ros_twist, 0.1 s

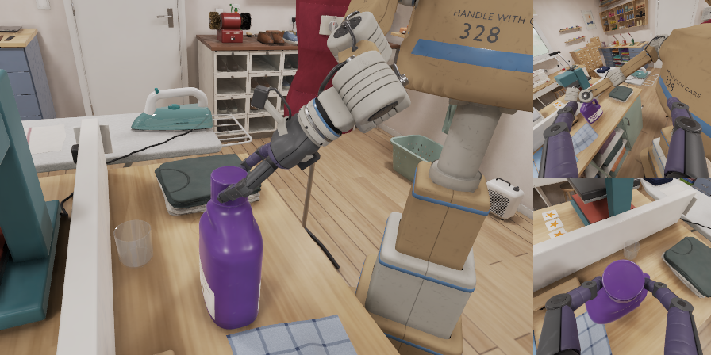R 577 -372 238, 14 -70 -70, -98 -20 0, 51, tips 0 -33 145, 0 35 146. L 301 115 563, -11 -95 -29, -98 16 -14, 126, tips 0 75 146, 0 -74 147. Camera 991 -159 519, -81 -31 -50, -39 92 6

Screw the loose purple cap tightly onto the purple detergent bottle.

right_twist: {linear: {x: 0.005, y: 0.002, z: 0.021}, angular: {x: 0.00, y: 0.00, z: 0.00}}
right_gripper: {position: 0.057}
right_thumb: {thumb_x: 0.000, thumb_y: -0.023, thumb_z: 0.001}
right_index: {index_x: 0.000, index_y: 0.025, index_z: 0.001}
left_twist: {linear: {x: 0.004, y: -0.003, z: -0.001}, angular: {x: 0.00, y: 0.00, z: 0.00}}
left_gripper: {position: 0.126}
left_thumb: {thumb_x: 0.000, thumb_y: 0.000, thumb_z: 0.000}
left_index: {index_x: 0.000, index_y: 0.000, index_z: 0.000}
